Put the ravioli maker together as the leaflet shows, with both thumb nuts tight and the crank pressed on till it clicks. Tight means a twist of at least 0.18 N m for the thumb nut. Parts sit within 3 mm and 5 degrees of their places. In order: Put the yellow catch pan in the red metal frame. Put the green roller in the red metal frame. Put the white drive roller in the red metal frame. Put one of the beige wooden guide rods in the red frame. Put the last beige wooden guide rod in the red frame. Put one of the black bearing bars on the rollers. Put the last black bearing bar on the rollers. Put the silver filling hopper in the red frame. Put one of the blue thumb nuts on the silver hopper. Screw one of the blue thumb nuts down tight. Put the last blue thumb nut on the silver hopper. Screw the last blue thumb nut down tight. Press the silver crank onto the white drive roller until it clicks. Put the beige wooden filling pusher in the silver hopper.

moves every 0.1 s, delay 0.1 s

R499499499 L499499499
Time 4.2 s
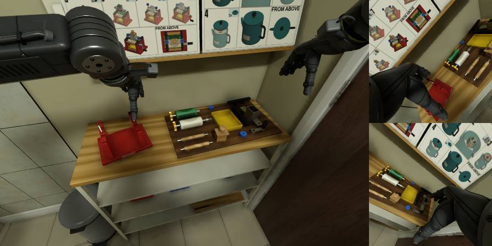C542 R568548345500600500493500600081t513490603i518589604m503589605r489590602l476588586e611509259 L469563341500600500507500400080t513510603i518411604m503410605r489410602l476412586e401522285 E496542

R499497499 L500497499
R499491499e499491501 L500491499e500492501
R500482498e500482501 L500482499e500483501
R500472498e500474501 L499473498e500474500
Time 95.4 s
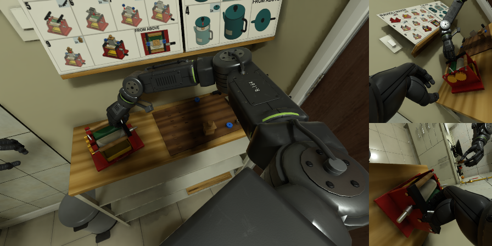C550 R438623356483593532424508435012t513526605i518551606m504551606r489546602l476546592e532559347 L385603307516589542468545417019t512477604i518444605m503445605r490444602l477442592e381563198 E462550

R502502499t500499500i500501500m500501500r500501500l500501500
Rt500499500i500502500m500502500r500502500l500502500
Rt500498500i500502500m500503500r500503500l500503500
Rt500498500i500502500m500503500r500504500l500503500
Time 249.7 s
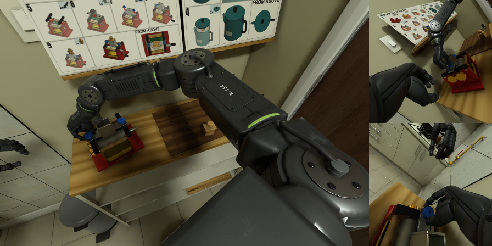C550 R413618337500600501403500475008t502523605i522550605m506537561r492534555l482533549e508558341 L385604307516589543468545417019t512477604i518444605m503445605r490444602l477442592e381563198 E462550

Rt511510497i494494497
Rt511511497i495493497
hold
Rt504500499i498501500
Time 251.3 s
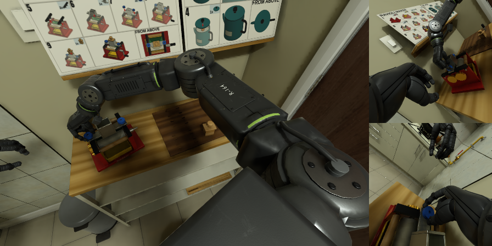C550 R413618337500600501403500475005t499525605i525548605m506537561r492534555l482533549e508558341 L385604307516589542468545417019t512477604i518444605m503445605r490444602l477442592e381563198 E462550

Rt510507499i494495498
Rt511507498i494495497
Rt512508498i494495497
Rt512509497i494494497
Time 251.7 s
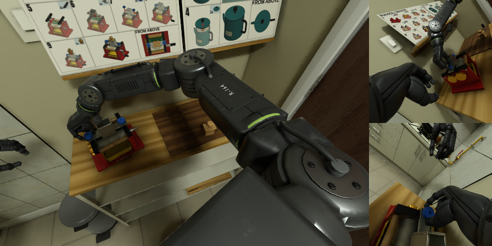C550 R413618337500600501403500475009t504522605i521551605m506537561r492534555l482533549e508558341 L385604307516589543468545417019t512477604i518444605m503445605r490444602l477442592e381563198 E462550

Rt510510497i494493497
Rt508511497i495492498
Rt506511497i498491498
Rt501498500i498503500
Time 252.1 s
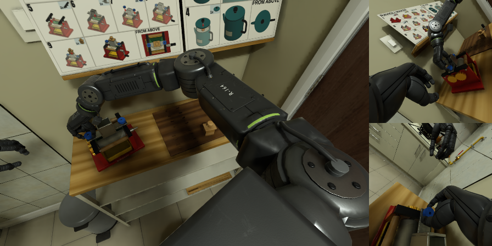C550 R413618337500600501403500475012t514521604i513555606m506537561r492534555l482533549e508558341 L385604307516589543468546417019t512477604i518444605m503445605r490444602l477442592e381563198 E462550

Rt500495500i499505500
Rt498495500i500505500
Rt493497500i505503500
Rt487501500i512498500
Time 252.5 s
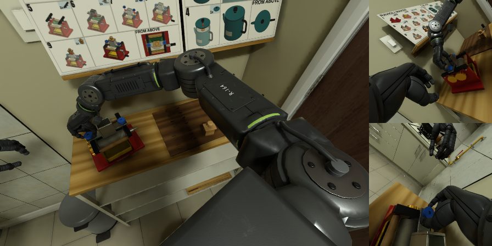C550 R413618337500600501403500475019t512517604i514560606m506537561r492534555l482533549e508558341 L385604307516589542468545417019t512477604i518444605m503445605r490444602l477442592e381563198 E462550

Rt484506500i514494500
Rt489508500i511492500
Rt497509500i503492499
Rt505510500i497490498
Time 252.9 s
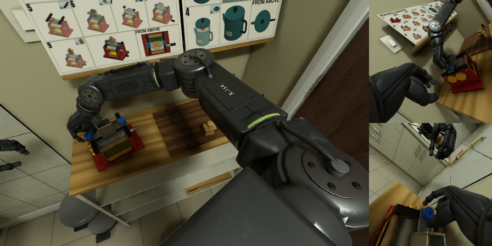C550 R413618337500600501403500475008t497524605i528552606m506537561r492534555l482533549e508558341 L385604307516589543468546417019t512477604i518444605m503445605r490444602l477442592e381563198 E462550

Rt508512499i493489497
Rt510508500i495493498
Rt509507499i495495498
Rt510507499i495495498
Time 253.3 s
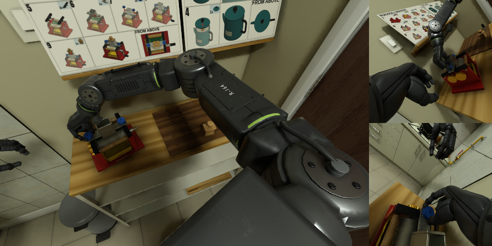C550 R413618337500600501403500475005t500525605i525548605m506537561r492534555l482533549e508558341 L385604307516589542468545417019t512477604i518444605m503445605r490444602l477442592e381563198 E462550

Rt510507498i495495497
Rt510508498i494495497
Rt511509497i494494497
Rt510510497i494493497
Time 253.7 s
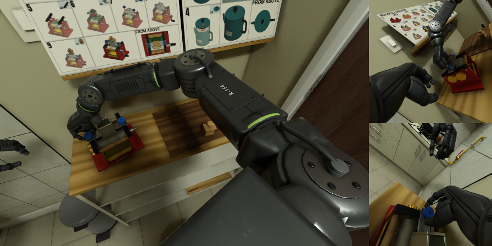C550 R413618337500600501403500475010t505522605i520552605m506537561r492534555l482533549e508558341 L385604307516589543468545417019t512477604i518444605m503445605r490444602l477442592e381563198 E462550

Rt509510497i495492498
Rt507511497
Rt503499500i498502500
Rt502496500i499504500
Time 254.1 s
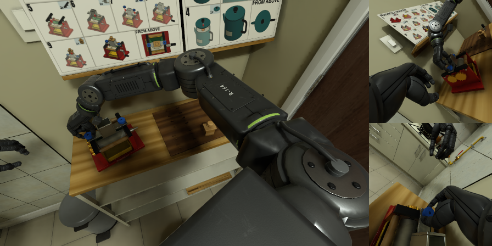C550 R413618337500600501403500475012t513522604i513555606m506537561r492534555l482533549e508558341 L385604307516589543468546417019t512477604i518444605m503445605r490444602l477442592e381563198 E462550

Rt501495500i500505500
Rt496497500i503503500
Rt489500500i509500500
Rt485504500i514495500
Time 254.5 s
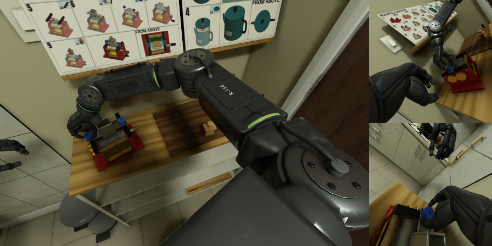C550 R413618337500600501403500475019t512517605i514560606m506537561r492534555l482533549e508558341 L385604307516589543468545417019t512477604i518444605m503445605r490444602l477442592e381563198 E462550

Rt486507500i513493500
Rt493508500i506492500
Rt502510499i499491498
Rt508512499i494489497
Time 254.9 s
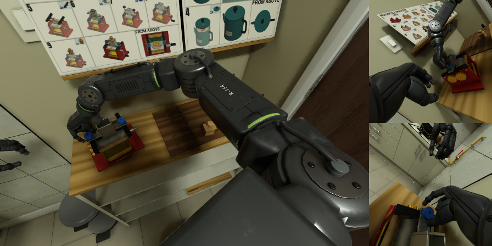C550 R413618337500600501403500475009t497523605i528552606m506537561r492534555l482533549e508558341 L385604307516589543468545417019t512477604i518444605m503445605r490444602l477442592e381563198 E462550

Rt510509500i494492498
Rt509507500
Rt509507499i495495498
Rt510507498
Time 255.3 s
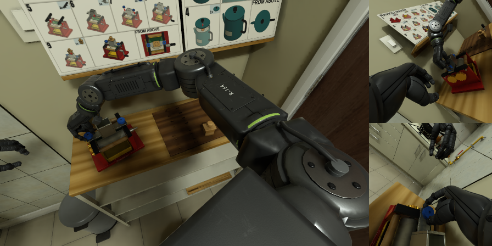C550 R413618337500600501403500475006t500525605i524548605m506537561r492534555l482533549e508558341 L385604307516589543468545417019t512477604i518444605m503445605r490444602l477442592e381563198 E462550

R501500499t511508498i495495497
Rt511509497i494495497
Rt511509497i493495497
Rt511510497
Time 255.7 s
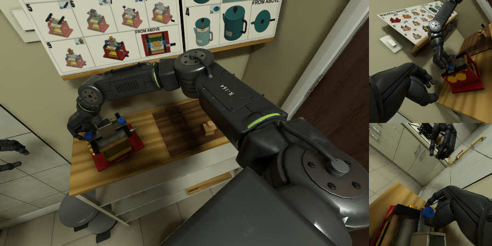C550 R413619337500600501403500475011t507521604i518553605m506537561r492534555l482533549e508558341 L385604307516589543468545417019t512477604i518444605m503445605r490444602l477442592e381563198 E462550

Ri496492498
Rt504500500i497501501
Rt502497500i498503500
Rt501495500i499505500
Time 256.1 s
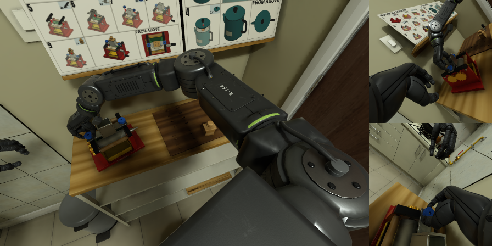C550 R413618337500600501403500475013t514521604i513556606m506537561r492534555l482533549e508558341 L385604307516589543468546417019t512477604i518444605m503445605r490444602l477442592e381563198 E462550

Rt498496500i501504500
Rt492498500i507502500
Rt486503500i513497500
Rt484507500i514493500
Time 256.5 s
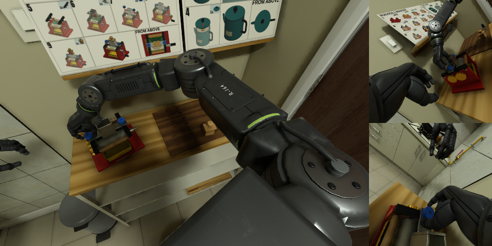C550 R413619337500600501403500475019t510517604i517560606m506537561r492534555l482533549e508558341 L385604307516589543468545417019t512477604i518444605m503445605r490444602l477442592e381563198 E462550

Rt490508500i509492500
Rt498509500i501492499
Rt506511499i495490497
Rt509512499i493489497
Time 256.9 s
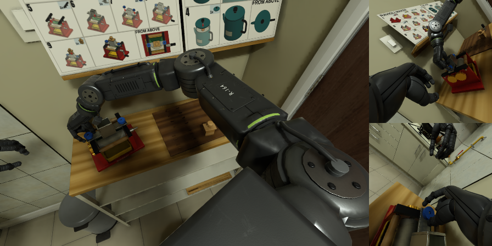C550 R413619337500600501403500475007t498524605i527550605m506537561r492534555l482533549e508558341 L385604307516589543468545417019t512477604i518444605m503445605r490444602l477442592e381563198 E462550

Rt510508499i496494498
Ri496495498
Rt510507499i495495498
Rt511507499i494495498
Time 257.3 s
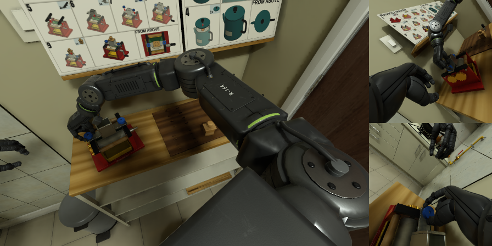C550 R413619337500600501403500475007t501524605i524549605m506537561r492534555l482533549e508558341 L385604307516589542468545417019t512477604i518444605m503445605r490444602l477442592e381563198 E462550

Rt511508498i493495497
Rt511509497i493494497
Rt510510497i494493497
Rt509511497
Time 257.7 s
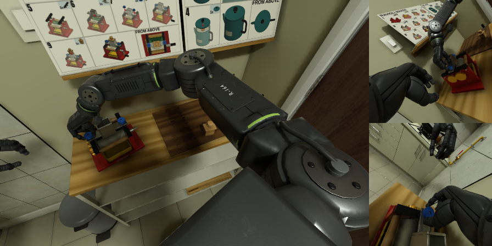C550 R413619337500600501403500475011t508521605i517554605m506537561r492534555l482533549e508558341 L385604307516589543468545417019t512477604i518444605m503445605r490444602l477442592e381563198 E462550

Rt507511497
Rt503499499i498502500
Rt502495500i499505501
Rt501495500i499505500
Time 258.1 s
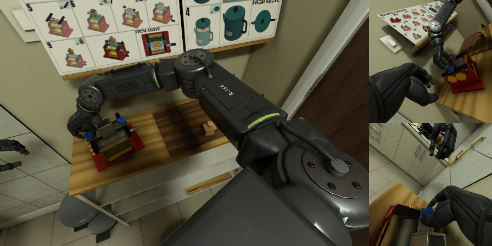C550 R413619337500600501403500475014t514520604i513556605m506537561r492534555l482533549e508558341 L385604307516589543468545417019t512477604i518444605m503445605r490444602l477442592e381563198 E462550

Rt495497500i504503500
Rt488501500i510499500
Rt484505500i514495500
Rt486507500i512493500
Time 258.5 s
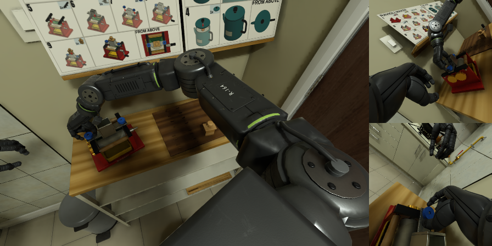C550 R413619337500600501403500475018t506518604i520559606m506537561r492534555l482533549e508558341 L385604307516589543468545417019t512477604i518444605m503445605r490444602l477442592e381563198 E462550

Rt495509500i505492499
Rt504511499i498490498
Rt509512499i494489497
Rt510508500i494492498
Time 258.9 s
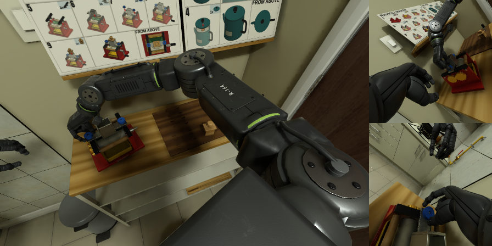C550 R414619337500600501403500475005t498525605i526548605m506537561r492534555l482533549e508558341 L385604307516589543468545417019t512477604i518444605m503445605r490444602l477442592e381563198 E462550

hold
Rt509507499i495495498
Rt510507499i495495498
Rt511508498i494496498
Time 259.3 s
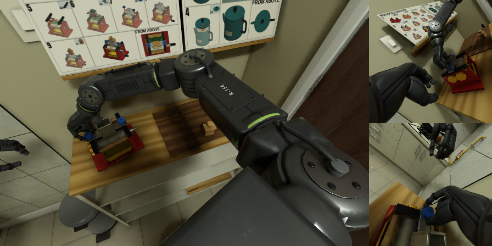C550 R413619337500600501403500475006t501524605i523549605m506537561r492534555l482533549e508558341 L385604307516589543468545417019t512477604i518444605m503445605r490444602l477442592e381563198 E462550

Rt512509497i494495497
Rt512510497i494494497
Rt510511497i495492497
Rt508511497
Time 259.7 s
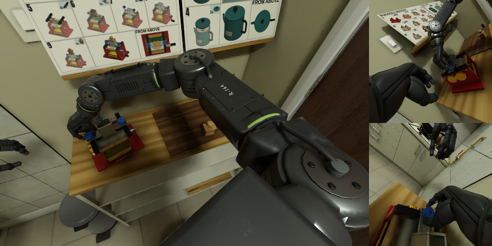C550 R413619337500600501403500475012t511521605i515554605m506537561r492534555l482533549e508558341 L385604307516589543468546417019t512477604i518444605m503445605r490444602l477442592e381563198 E462550

Rt503500499i497501500
Rt502497499i499504500
Rt500495500i499505500
Rt497496500i502504500
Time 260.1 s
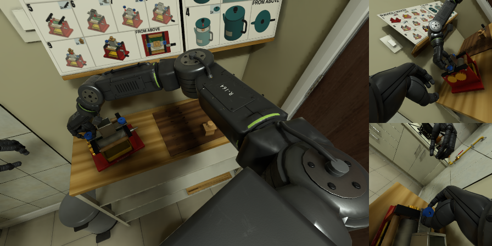C550 R413619337500600501403500475015t514520604i512557605m506537561r492534555l482533549e508558341 L385604307516589543468546417019t512477604i518444605m503445605r490444602l477442592e381563198 E462550

Rt491499500i508501500
Rt485504500i513497500
Rt485507500i514493500
Rt492508500i508492500
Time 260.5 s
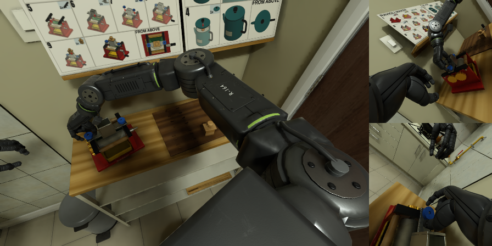C550 R413619337500600501403500475016t503519604i523558606m506537561r492534555l482533549e508558341 L385604307516589543468546417019t512477604i518444605m503445605r490444602l477442592e381563198 E462550

Rt500509500i500491499
Rt507511500i494489498
Rt509512499i494490497
Rt510508500i496494498
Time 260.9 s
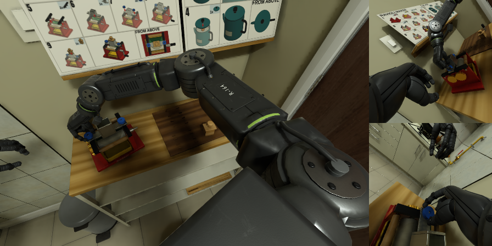C550 R413619337500600501403500475005t499525605i525548605m506537561r492534555l482533549e508558341 L385604307516589542468545417019t512477604i518444605m503445605r490444602l477442592e381563198 E462550

Rt510507499i496495498
Rt511507499i495495498
Rt511507498i494495497
Rt511508498i493495497
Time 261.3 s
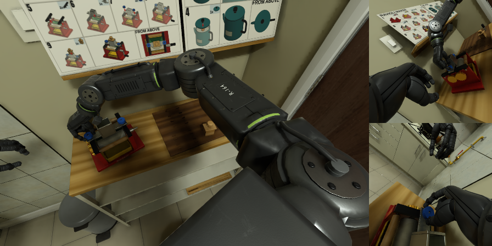C550 R413619337500600501403500475007t502524605i523550605m506537561r492534555l482533549e508558341 L385604307516589542468545417019t512477604i518444605m503445605r490444602l477442592e381563198 E462550

Rt511509497i493494497
Rt510510497i494493497
Rt509511497i496491498
hold
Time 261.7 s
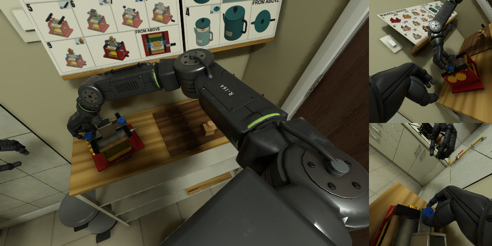C550 R413619337500600501403500475012t511522604i515554605m506537561r492534555l482533549e508558341 L385604307516589543468546417019t512477604i518444605m503445605r490444602l477442592e381563198 E462550

Rt502498500i498502500
Rt501495500i499505500
Rt499495500i500505500
Rt493497500i505502500
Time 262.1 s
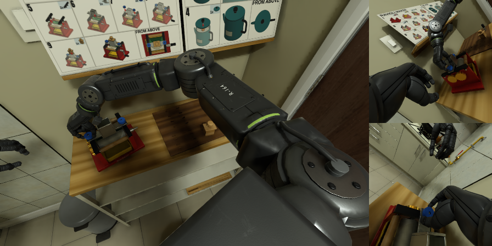C550 R413618337500600501403500475016t514519604i512558606m506537561r492534555l482533549e508558341 L385604307516589543468546417019t512477604i518444605m503445605r490444602l477442592e381563198 E462550

Rt487501500i512498500
Rt485506500i515494500
Rt489508500i511493500
Rt497509500i503492499
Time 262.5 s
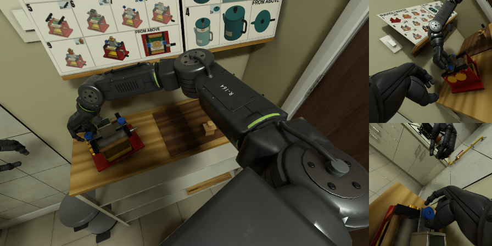C550 R413619337500600501403500475014t500520605i526556606m506537561r492534555l482533549e508558341 L385604307516589543468545417019t512477604i518444605m503445605r490444602l477442592e381563198 E462550

Rt504510499i496490498
Rt508512499i493489497
Rt510508499i495493498
Ri496495498
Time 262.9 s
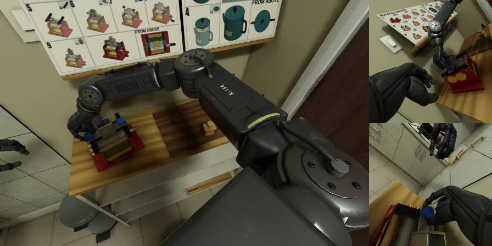C550 R413619337500600501403500475005t500525605i524548605m506537561r492534555l482533549e508558341 L385604307516589542468545417019t512477604i518444605m503445605r490444602l477442592e381563198 E462550

Rt510507499i496495498
Rt510507499i495495498
Rt511508498i494495497
Rt511509497i494495497
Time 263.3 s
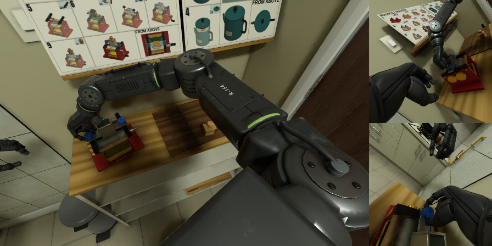C550 R413619337500600501403500475009t504522605i521551605m506537561r492534555l482533549e508558341 L385604307516589543468545417019t512477604i518444605m503445605r490444602l477442592e381563198 E462550

Rt511510497i494494497
Rt509511497i495493498
Rt508511497
Rt503499500i497502500
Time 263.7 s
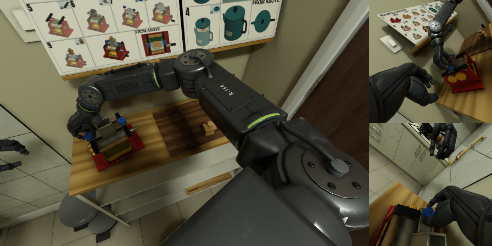C550 R413619337500600501403500475012t513522605i513555606m506537561r492534555l482533549e508558341 L385604307516589543468546417019t512477604i518444605m503445605r490444602l477442592e381563198 E462550

Rt501496500i498504500
Rt500495500i499505500
Rt496496500i503503500
Rt489500500i509500500
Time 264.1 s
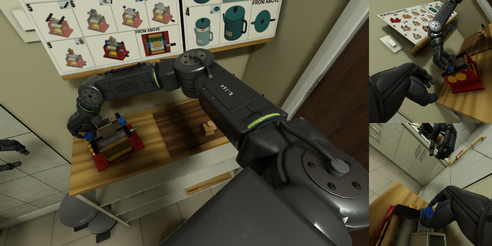C550 R413619337500600501403500475018t514517605i513559606m506537561r492534555l482533549e508558341 L385604307516589543468545417019t512477604i518444605m503445605r490444602l477442592e381563198 E462550

Rt485504500i514496500
Rt486507500i513493500
Rt493508500i506492500
Rt502510499i499491498
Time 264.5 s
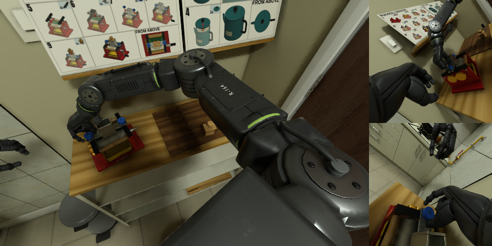C550 R413619337500600501403500475010t497522605i528553606m506537561r492534555l482533549e508558341 L385604307516589543468546417019t512477604i518444605m503445605r490444602l477442592e381563198 E462550

Rt508512499i494489497
R501500499t510509500i494492498
hold
Rt510507499
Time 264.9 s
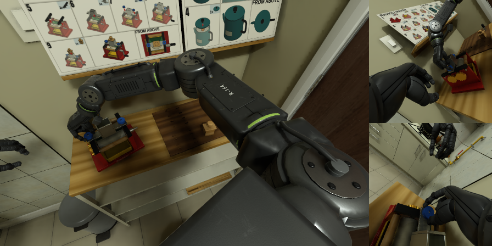C550 R413619337500600501403500475005t499525605i524549605m506537561r492534555l482533549e508558340 L385604307516589542468545417019t512477604i518444605m503445605r490444602l477442592e381563198 E462550

Rt510508498i495495497
Rt511508498i494495497
Rt512509498i494495497
Rt512510497i494494497
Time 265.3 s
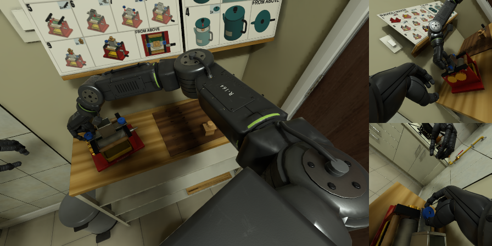C550 R413619337500600501403500475010t503522605i520552605m506537561r492534555l482533549e508558341 L385604307516589543468545417019t512477604i518444605m503445605r490444602l477442592e381563198 E462550

Rt511511497i495492497
Rt509511497i496491498
Rt504500500i497501501
Rt502498499i498503500
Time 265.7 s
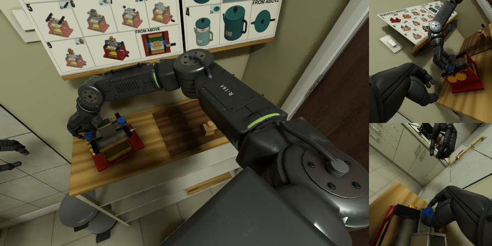C550 R413619337500600501403500475012t513521605i513555606m506537561r492534555l482533549e508558341 L385604307516589543468545417019t512477604i518444605m503445605r490444602l477442592e381563198 E462550

Rt501495500i499505500
Rt499496500i501504500
Rt493498500i507502500
Rt487503500i513497500
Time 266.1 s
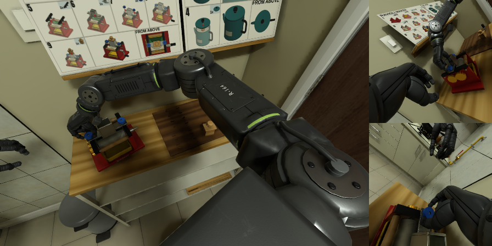C550 R413619337500600501403500475019t512517604i514560606m506537561r492534555l482533549e508558341 L385604307516589543468545417019t512477604i518444605m503445605r490444602l477442592e381563198 E462550

Rt484507500i514493500
Rt490508500i509492499
Rt498509500i501491499
Rt506511499i495490498
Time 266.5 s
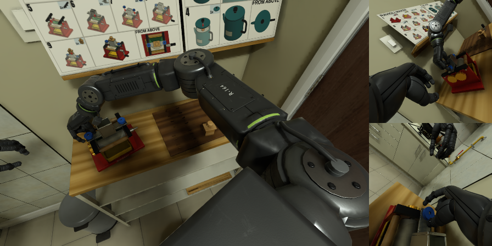C550 R413619337500600501403500475010t497523605i528553606m506537561r492534555l482533549e508558341 L385604307516589543468545417019t512477604i518444605m503445605r490444602l477442592e381563198 E462550

Rt509512499i494490498
Rt510508499i496494498
hold
hold
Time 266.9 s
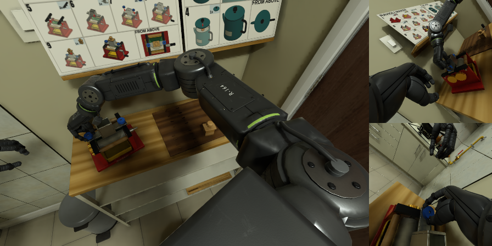C550 R413619337500600501403500475005t500525605i524548605m506537561r492534555l482533549e508558340 L385604307516589542468545417019t512477604i518444605m503445605r490444602l477442592e381563198 E462550

Ri496495498
Rt508508499
hold
Rt509509499i497495498
